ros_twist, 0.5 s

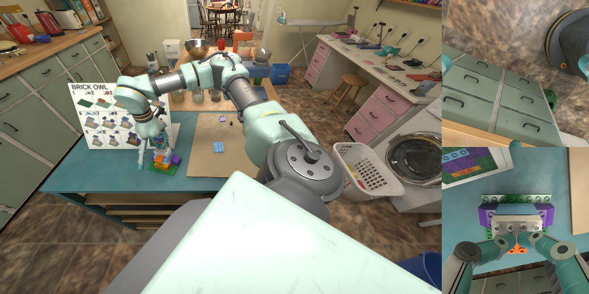R 501 -225 973, 0 0 -100, -99 16 0, 72, tips 0 -8 147, 10 5 148, -98 57 127. L 359 429 1095, 0 0 -100, 0 -100 0, 142, tips 0 82 147, 71 -41 147, -71 -41 147. Base. Head -54 50. Camera 71 -61 1434, 38 -52 -77, -81 -59 0

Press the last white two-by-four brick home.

right_twist: {linear: {x: -0.003, y: -0.002, z: -0.013}, angular: {x: 0.00, y: 0.00, z: 0.00}}
right_gripper: {position: 0.070}
right_thumb: {thumb_x: 0.000, thumb_y: 0.000, thumb_z: 0.000}
right_index: {index_x: -0.007, index_y: -0.004, index_z: 0.000}
right_middle: {middle_x: 0.000, middle_y: 0.000, middle_z: 0.000}
left_twist: {linear: {x: 0.000, y: 0.000, z: 0.000}, angular: {x: 0.00, y: 0.00, z: 0.00}}
left_gripper: {position: 0.142}
left_thumb: {thumb_x: 0.000, thumb_y: 0.000, thumb_z: 0.000}
left_index: {index_x: 0.000, index_y: 0.000, index_z: 0.000}
left_middle: {middle_x: 0.000, middle_y: 0.000, middle_z: 0.000}
cmd_vel: {linear: {x: 0.000, y: 0.000}, angular: {z: 0.000}}
head: {pan: 0.00, tilt: 0.00}
